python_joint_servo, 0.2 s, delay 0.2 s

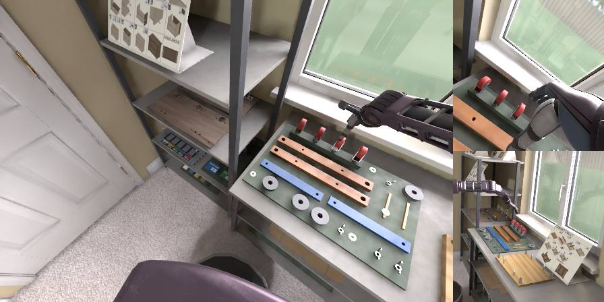R joints 97 32 -120 72 67 -44 75, 662 -186 216, 3 10 -99, 96 -28 0, 81, tips 13 -10 103, 18 89 104, 3 90 105, -11 90 102, -24 88 86. Torso joints 700. Base. Head 22 54. Camera 119 26 671, 54 23 -81, 38 -92 0
arm.servo_j([1.686, 0.560, -2.092, 1.253, 1.178, -0.774, 1.312])
arm.gripper.move(0.081)
arm.move_thumb(0.013, -0.010, 0.103)
arm.move_index(0.018, 0.089, 0.104)
arm.move_middle(0.003, 0.090, 0.105)
arm.move_ring(-0.011, 0.090, 0.102)
arm.move_little(-0.024, 0.088, 0.086)
torso.move(0.700)
base.move(0.000, 0.000, 0.000)
head.move(0.393, 0.942)

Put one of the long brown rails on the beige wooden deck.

arm.servo_j([1.694, 0.562, -2.092, 1.259, 1.183, -0.780, 1.310])
torso.move(0.655)
